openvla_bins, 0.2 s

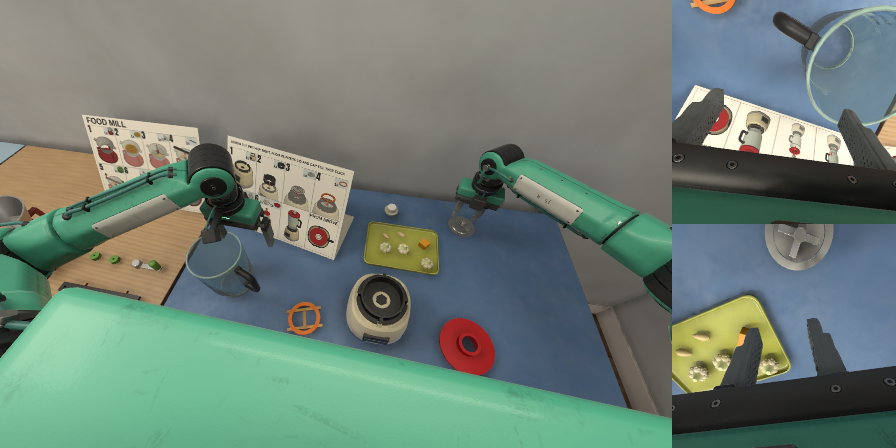R 390 -27 789, -1 58 81, 92 32 -22, 44. L -212 30 616, 0 58 81, -98 -16 12, 110. Base. Head 12 54. Camera 1569, 0 -58 -82

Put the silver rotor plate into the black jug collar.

149 120 150 128 124 121 101 128 128 128 128 128 128 255 128 128 128 128 128
